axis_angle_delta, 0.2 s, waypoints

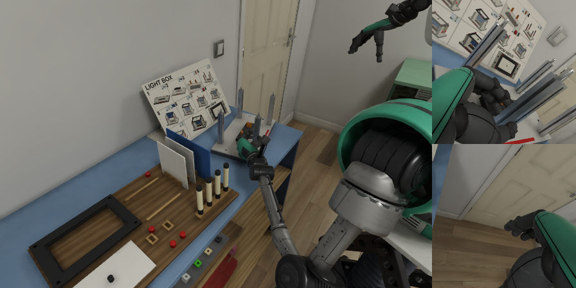R 446 -305 1252, 0 0 -100, 100 0 0, 96, tips 15 -12 123, 21 106 124, 4 106 125, -13 107 122, -28 104 102. L 498 133 991, 51 -84 -18, -86 -51 -2, 15, tips 15 -32 124, 24 -62 125, 6 -62 124, -10 -43 56, -22 -42 51. Base. Camera -124 637 1554, 70 -38 -60, -48 -88 -1

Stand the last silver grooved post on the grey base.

right position: 0.0 0.0 0.0
left position: 0.0 0.0 -0.1; gripper: 0.0; thumb: 0.2 -1.9 -0.7; index: -0.2 1.1 -0.4; middle: 0.0 0.9 -0.4; ring: 0.0 0.0 0.0; little: 0.0 0.0 0.0
base: 0.0 0.0 0.0
